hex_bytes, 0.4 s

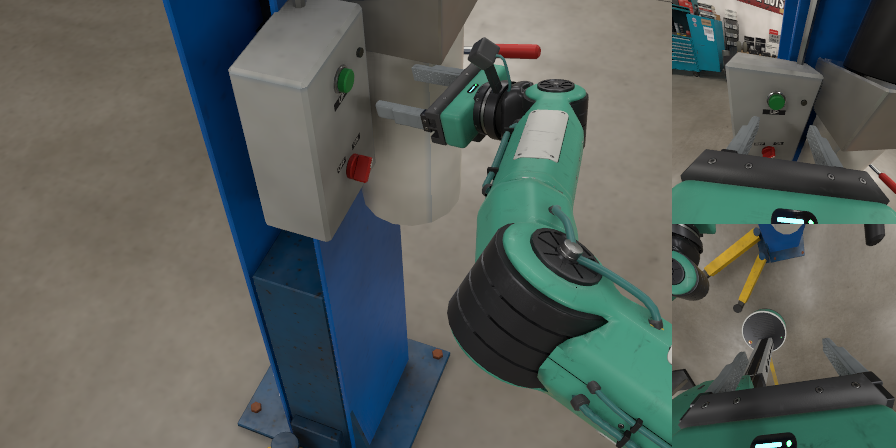R 371 554 801, 0 100 0, 42 0 91, 110. L 18 697 828, -78 21 59, 60 0 80, 71. Camera 2041, -7 75 66, 100 10 0

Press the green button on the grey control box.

7F77FC7FD8008008000007EA8AC4A78158017FD006
